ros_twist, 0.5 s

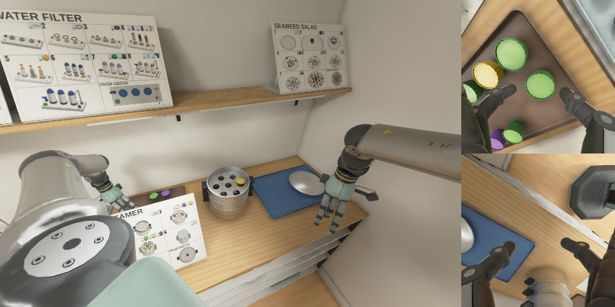R 618 -32 281, 0 0 -100, -100 -5 0, 62, tips 0 -41 145, 23 100 132, 0 39 146, -23 100 132. L 191 796 66, 3 -17 -99, -18 97 -17, 58, tips 0 38 145, 23 -101 131, 0 -37 147, -23 -102 129. Base. Head 36 35. Camera 127 56 770, 66 47 -58, 58 -81 0

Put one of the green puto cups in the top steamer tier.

right_twist: {linear: {x: 0.000, y: 0.000, z: 0.000}, angular: {x: 0.00, y: 0.00, z: 0.00}}
right_gripper: {position: 0.062}
right_thumb: {thumb_x: 0.000, thumb_y: 0.000, thumb_z: 0.000}
right_index: {index_x: 0.000, index_y: 0.000, index_z: 0.000}
right_middle: {middle_x: 0.000, middle_y: 0.000, middle_z: 0.000}
right_ring: {ring_x: 0.000, ring_y: 0.000, ring_z: 0.000}
left_twist: {linear: {x: -0.001, y: 0.001, z: -0.052}, angular: {x: -0.01, y: 0.01, z: -0.01}}
left_gripper: {position: 0.059}
left_thumb: {thumb_x: 0.000, thumb_y: 0.000, thumb_z: 0.000}
left_index: {index_x: 0.000, index_y: 0.000, index_z: 0.000}
left_middle: {middle_x: 0.000, middle_y: 0.000, middle_z: 0.000}
left_ring: {ring_x: 0.000, ring_y: 0.000, ring_z: 0.000}
cmd_vel: {linear: {x: 0.000, y: 0.000}, angular: {z: 0.000}}
head: {pan: 0.00, tilt: 0.00}
